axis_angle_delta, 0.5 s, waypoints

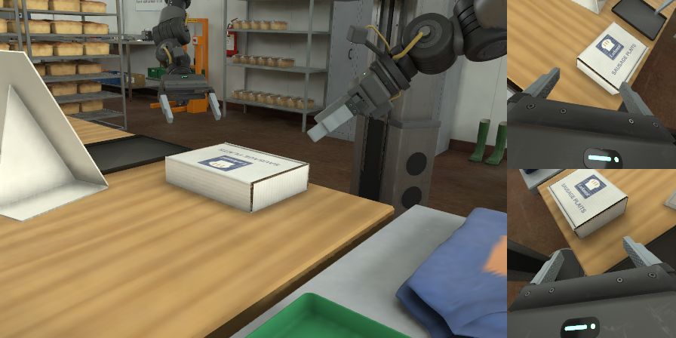R 412 -65 105, -11 78 -61, 99 14 0, 110. L 272 326 157, 65 -40 -65, -51 -86 1, 110. Base. Camera 611 986 305, -31 -90 -30, -95 31 3

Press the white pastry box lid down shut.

right position: 0.3 -0.2 0.2; rotation: -0.46 0.49 0.74 0.2
left position: -0.3 0.6 0.0; rotation: 0.05 -0.67 0.74 1.5
base: 0.0 0.0 0.0
